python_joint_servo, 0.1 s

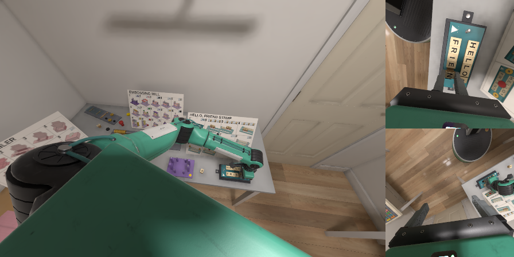R joints 48 77 -25 127 -83 114 -134, 406 -411 494, 0 0 -100, 0 100 0, 110. L joints 55 3 -96 74 58 -74 8, 489 -96 54, -1 -1 -100, 93 36 -2, 23. Torso joints 841. Base. Head 29 52. Camera 120 33 825, 54 30 -78, 48 -88 0
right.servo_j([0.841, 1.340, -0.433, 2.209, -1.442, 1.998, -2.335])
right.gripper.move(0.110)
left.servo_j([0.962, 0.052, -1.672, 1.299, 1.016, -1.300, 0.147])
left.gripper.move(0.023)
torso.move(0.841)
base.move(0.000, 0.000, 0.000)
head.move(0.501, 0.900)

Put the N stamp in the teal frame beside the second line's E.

right.servo_j([0.842, 1.338, -0.434, 2.209, -1.442, 2.000, -2.335])
left.servo_j([0.956, 0.052, -1.675, 1.292, 1.007, -1.291, 0.146])
left.gripper.move(0.000)
